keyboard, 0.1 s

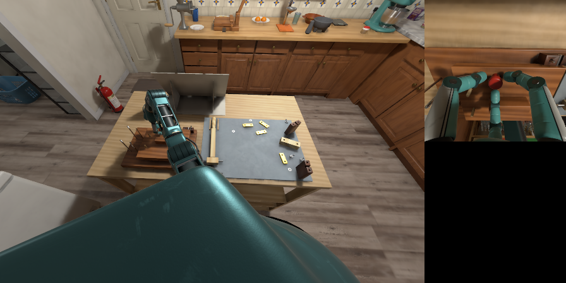R -275 594 483, 0 100 0, 85 0 -53, 37, tips 0 -27 153, 23 13 152, -23 13 153. Base. Head 64 56. Camera 688, 0 83 56, 100 0 0

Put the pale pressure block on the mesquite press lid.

> d1 r2 index 1 0 0
